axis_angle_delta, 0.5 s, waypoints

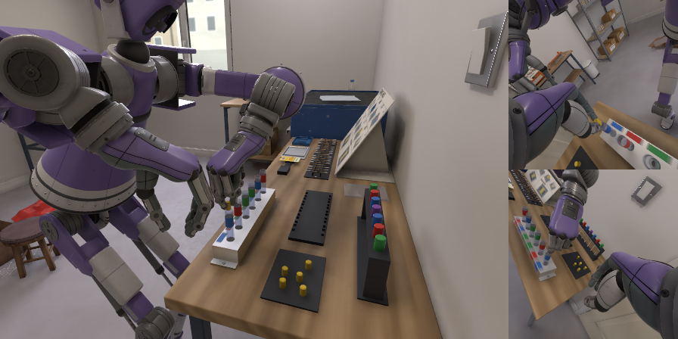R 376 -286 984, 0 0 -100, 87 50 0, 19, tips 15 30 125, 21 64 125, 4 64 125, -12 64 122. L 379 -122 930, 0 -1 -100, 50 86 -1, 0, tips 15 -37 124, 16 -58 125, 7 -45 63, -10 -42 56. Base. Camera 588 -564 1190, -31 88 -37, 95 32 -2

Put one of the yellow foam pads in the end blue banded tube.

right position: 0.0 0.0 0.0; gripper: 1.9; thumb: 0.0 0.0 0.0; index: 0.0 0.0 0.0; middle: 0.0 0.0 0.0; ring: 0.0 0.0 0.0
left position: 0.0 0.0 -0.5; thumb: 0.1 -1.2 -0.4; index: 0.2 1.2 -0.4; middle: 0.0 0.0 0.0; ring: 0.0 0.0 0.0
base: 0.0 0.0 0.0
